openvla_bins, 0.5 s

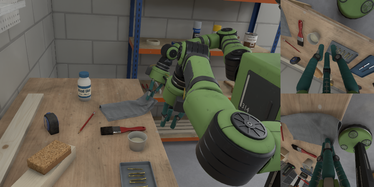R 39 20 1108, -40 89 21, 49 1 87, 4. L 84 84 716, -19 76 61, 82 47 -33, 22. Camera 538, 7 -90 -43

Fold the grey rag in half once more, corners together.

122 123 122 159 153 82 0 128 128 128 128 128 128 54
